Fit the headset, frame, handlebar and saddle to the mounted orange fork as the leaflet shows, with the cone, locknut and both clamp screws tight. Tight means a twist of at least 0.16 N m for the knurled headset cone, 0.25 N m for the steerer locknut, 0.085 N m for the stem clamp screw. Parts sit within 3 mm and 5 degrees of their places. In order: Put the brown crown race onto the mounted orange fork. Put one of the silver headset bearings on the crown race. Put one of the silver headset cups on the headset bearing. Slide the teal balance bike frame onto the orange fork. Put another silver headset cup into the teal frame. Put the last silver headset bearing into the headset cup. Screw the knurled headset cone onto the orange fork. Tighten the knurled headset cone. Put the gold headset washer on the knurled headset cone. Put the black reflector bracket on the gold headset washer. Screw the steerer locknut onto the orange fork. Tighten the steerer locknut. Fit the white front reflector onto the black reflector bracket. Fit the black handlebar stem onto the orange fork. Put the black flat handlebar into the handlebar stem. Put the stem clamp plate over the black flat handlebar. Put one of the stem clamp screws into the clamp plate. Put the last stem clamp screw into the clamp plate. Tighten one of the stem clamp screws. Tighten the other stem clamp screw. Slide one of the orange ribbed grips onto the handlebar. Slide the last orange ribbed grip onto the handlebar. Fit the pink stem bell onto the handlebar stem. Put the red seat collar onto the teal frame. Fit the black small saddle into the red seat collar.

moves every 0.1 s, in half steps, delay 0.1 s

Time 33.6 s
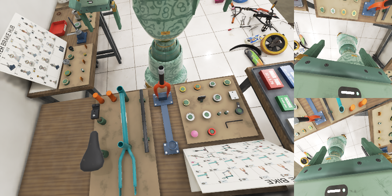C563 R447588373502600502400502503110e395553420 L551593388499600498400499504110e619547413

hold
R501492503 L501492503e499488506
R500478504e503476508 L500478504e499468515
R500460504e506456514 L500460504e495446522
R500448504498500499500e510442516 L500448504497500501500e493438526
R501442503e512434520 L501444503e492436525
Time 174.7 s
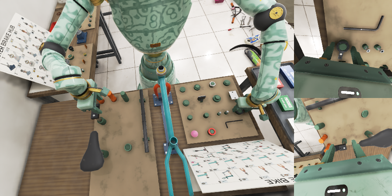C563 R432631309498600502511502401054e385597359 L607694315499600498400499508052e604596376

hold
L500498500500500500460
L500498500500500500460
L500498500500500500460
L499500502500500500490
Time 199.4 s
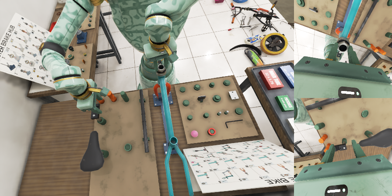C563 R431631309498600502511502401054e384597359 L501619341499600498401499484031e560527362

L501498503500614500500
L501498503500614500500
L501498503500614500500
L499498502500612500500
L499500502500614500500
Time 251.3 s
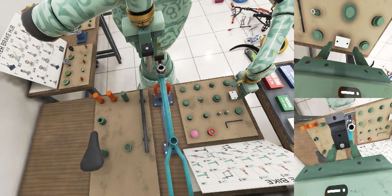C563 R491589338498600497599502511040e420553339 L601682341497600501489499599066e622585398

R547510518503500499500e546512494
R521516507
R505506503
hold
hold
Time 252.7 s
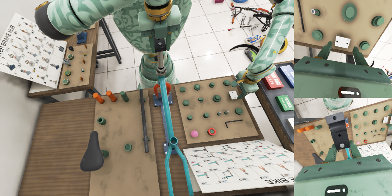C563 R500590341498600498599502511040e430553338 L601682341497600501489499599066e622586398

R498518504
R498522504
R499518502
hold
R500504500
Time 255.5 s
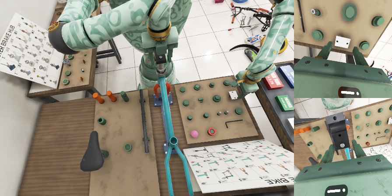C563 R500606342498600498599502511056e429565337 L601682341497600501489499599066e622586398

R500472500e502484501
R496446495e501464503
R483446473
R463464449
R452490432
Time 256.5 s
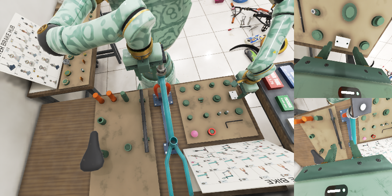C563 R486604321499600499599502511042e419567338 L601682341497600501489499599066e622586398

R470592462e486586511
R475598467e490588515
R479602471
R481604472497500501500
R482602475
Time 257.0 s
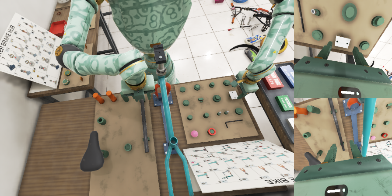C563 R479630311498600499599502511042e416588341 L601682341497600501489499599066e622586398

R482602479
R483598480
R487590482
R489584483
R490582481
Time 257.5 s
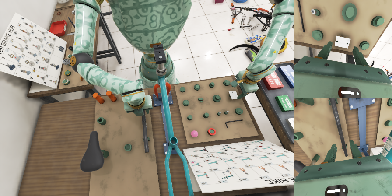C563 R474655306498600499599503511042e417605347 L601682341497600501489499599066e622586398

R490586481
R489590483
R493580487
R499566493
R502536496
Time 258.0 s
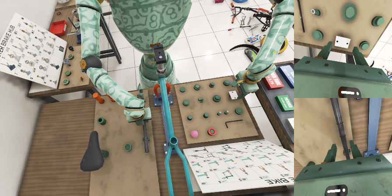C563 R471677301498600499599503511042e421614352 L601682341497600501489499599066e622586398

R503512499
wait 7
R500498500
hold
hold
hold
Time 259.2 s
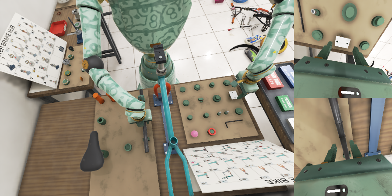C563 R471680301498600498599502511042e423616353 L601682341497600501489499599066e622586398

R502524501
R502548501
R502556501
R500546500
R499526502
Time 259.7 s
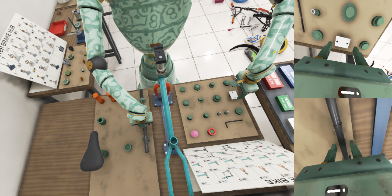C563 R472689301498600498599502511042e426617354 L601682341497600501489499599066e622586398

hold
hold
R499500502500500500460
R500500500500500500460
R500500500500500500476
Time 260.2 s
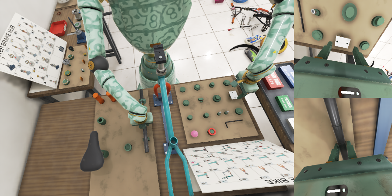C563 R472692301498600498599502511021e427618354 L601682341497600501489499599066e622586398

hold
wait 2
R499482502
R499464502
R500448500
R502442501
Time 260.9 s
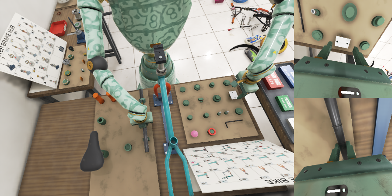C563 R472688301498600497599502511021e426618354 L601682341497600501489499599066e622586398

R502458501
hold
hold
hold
R499462502
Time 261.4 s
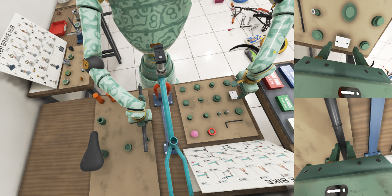C563 R472681301498600498599502511021e423616353 L601682341497600501489499599066e622586398

R499426502
R499402502
R496396503500502500500
R491398509502508501500
R485402517502516501500
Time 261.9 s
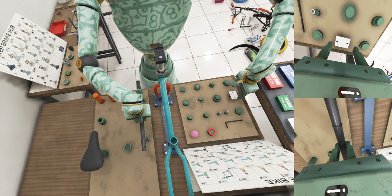C563 R471663301498600497599502511021e418610350 L601682341497600501489499599066e622586398

R475418527502522501500
R469430534502528501500
R465434541503532499500
R463428546503536499500
R460426547502538501500
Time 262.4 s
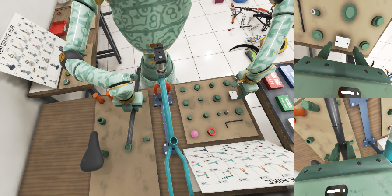C563 R465642308498600497599502489021e406599347 L601682341497600501489499599066e622586398

R458424546502538501500
R460422547502538501500
R462422548503538499500
R465422550503538499500
R473424551502538501500
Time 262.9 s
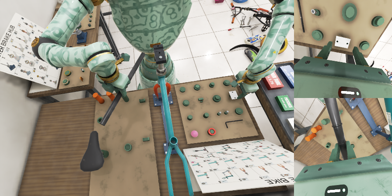C563 R455623320497600498590501456021e391583349 L601682341497600501489499599066e622586398

R483424554504538502500
R491426556504538502500e481436510
R505434552503534499500
R518446548503530499500
R535454545502532501500
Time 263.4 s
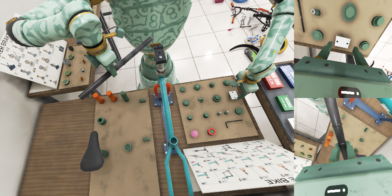C563 R452605334497600499570502429021e384566352 L601682341497600501489499599066e622586398

R550458546500534500500
R566466546501536498500
R577476542503536499500
R587484541503536499500
R591488538501536498500
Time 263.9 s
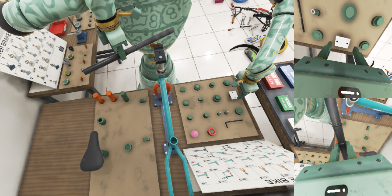C563 R466596345496600501545502410021e395552348 L601682341497600501489499599066e622586398

R591490538499538497500
R585494535499536497500e585472483
R563512526501526498500
R541532517501516498500
R519526507
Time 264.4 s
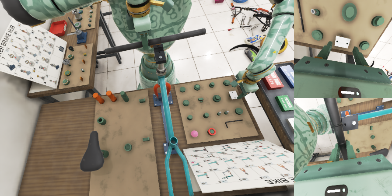C563 R488595354496600502515502401021e417543342 L601682341497600501489499599066e622586398

R505510503501502498500
hold
R499498502
hold
hold
R500496500499500497500
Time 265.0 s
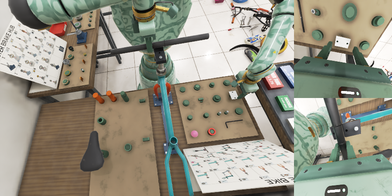C563 R490599355497600502511503401021e419545341 L601682341497600501489499599066e622586398

hold
R499498502
R499500502
R500514500502500496500
R501526498501498494500
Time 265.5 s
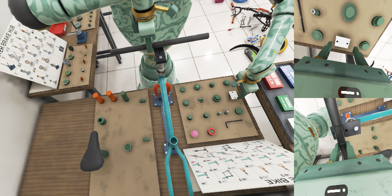C563 R490599355498600502511502401021e419545341 L601682341497600501489499599066e622586398

R498530499
R499524502
R501514503
hold
hold
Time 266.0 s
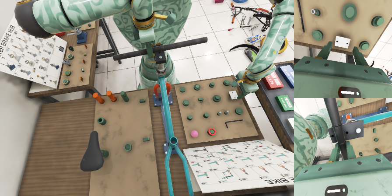C563 R490605355500600502512502401021e417551340 L601682341497600501489499599066e622586398

R500502500500500500521
hold
hold
hold
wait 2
R498470499 L501522498
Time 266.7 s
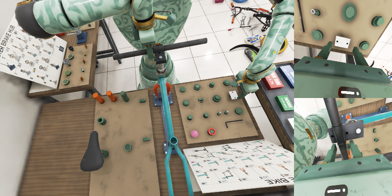C563 R490606355500600502512502401042e417551340 L601682341497600501489499599066e622586398

R494442499500504500500 L501544498
R469438495497512496500 L501550498
R438448488495522493500 L502540501
R414464483494530490500 L499520502
R404478482493534487500
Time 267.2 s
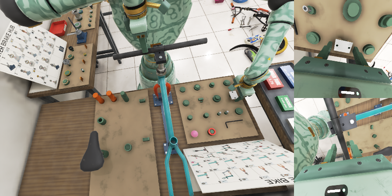C563 R484594353503600500504500400042e409543344 L602691340497600501489498599066e619591395

R402490481493536487500e384526555
R404496482495536488500e389534562
R412504483497530489500 L500500500
R420512485497528489500
R420522485497530489500
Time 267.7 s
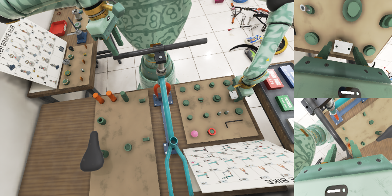C563 R460591348514599492474496404042e380549360 L602692341497600501489499599066e619591395

R410530482498534487500
R406536481498534486500
R410538482499532484500
R426536486498528486500
R446528492498522490500
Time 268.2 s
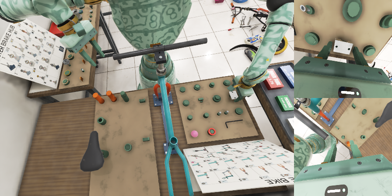C563 R438599343524596485447500415042e360562383 L602692340497600501489499599066e619591395

R470514498500512496500
R489504499500506500500
hold
hold
L500498500498500499460
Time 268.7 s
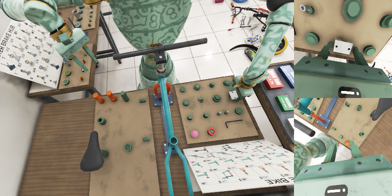C563 R430603342526595482438502422042e356566393 L602692340497600501489499599066e619591395

L500498500498500499460
L499500502500500500460
L499500502500500500490
L500500500500500500490
L500500500500500500490
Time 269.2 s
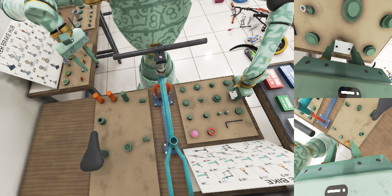C563 R430603342526595482438502422042e356566393 L602692341498600500489499599051e619591395

hold
hold
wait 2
L500484500
L500466500
L502448501
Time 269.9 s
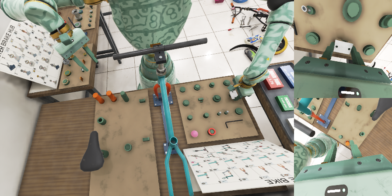C563 R430603341526595482438502422042e356566393 L602690340498600500489499599051e620591395

L501446503
L500464500
L498486499
hold
hold
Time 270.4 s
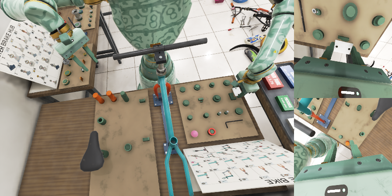C563 R430603342526595482438502422042e356566393 L602681340498600500489499599051e622586398

R489524483494508499508 L479472498
R477554466488516496500 L457446496
R466576457484524496500 L442430495
R460588456480528494500 L437430496e499472488
R458594464479530493500 L438432497
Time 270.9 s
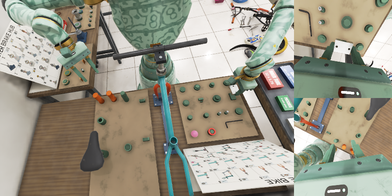C563 R425615334525592471428497430050e355568397 L593670339498600500489500599051e623583398

R456594477477530492500 L441434496
R455594495477530492500 L444438496
R457592509478530491500 L444440496
R464584522480526492500 L439432495
R474574532482522491500 L433420494
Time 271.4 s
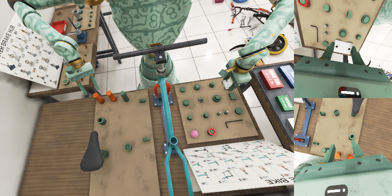C563 R414640331520583448412492453050e354570406 L578654338498600500489500599051e622577394

R484570544482522491500e499512520 L428414492e491482478
R491570556482520491500e501514507 L425412493e475456453
R503562563482518491500e502514488 L424414494
R512558567487514491500 L426416495
R525550565487514491500 L424416494
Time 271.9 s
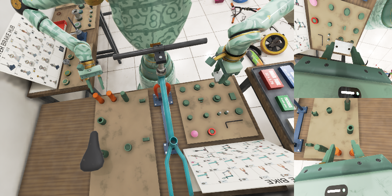C563 R412658344516573433405493470050e354573408 L559632337498600500489500599051e617567384

R534556569485516490500e516560434 L421416495
R530566559482518486500e527592444 L423418496
R529580553481520484500e536616460 L421418500
R522572523486516488500e533596475 L419420503
R508552488492508494500e525556482 L416422506
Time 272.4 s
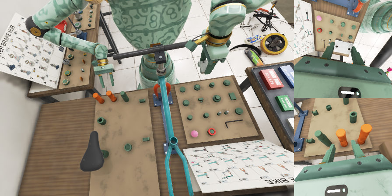C563 R419675358513561422401500484050e359590395 L538610336498600500489500599051e605553373

R500528482 L414426509
L411430515
R500500500 L408440525
L409454532
L417470534
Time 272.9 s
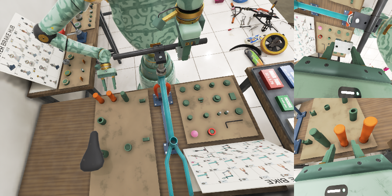C563 R419680355512559420401501486050e362598392 L515593340498600500489499599051e587537366

L427484536
L424496546
L420502555
L438520545
L464536526
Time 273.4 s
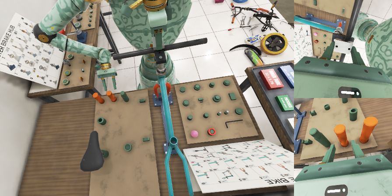C563 R419680355512559420401501486050e362598392 L495590351498600500489500599051e570529362

L486530511
hold
L501500503
hold
hold
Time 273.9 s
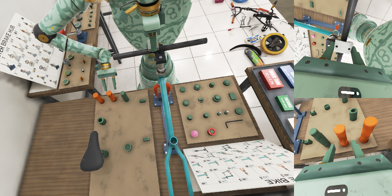C563 R419680355512559420401501486050e362598392 L492595354498600500489499599051e565531360

hold
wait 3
L502500501
hold
hold
hold
